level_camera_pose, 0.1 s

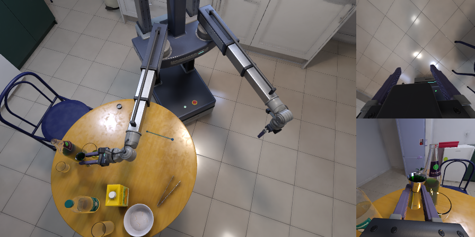R -454 1005 222, -96 26 -5, -1 16 99, 27. L 527 1181 421, 0 100 0, -89 0 -45, 80. Camera 1944, 0 92 40, 100 0 0
R386751306404526495499516599027 L632795355500600500411500455080

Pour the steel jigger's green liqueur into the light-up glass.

R386751306403526495501521598022
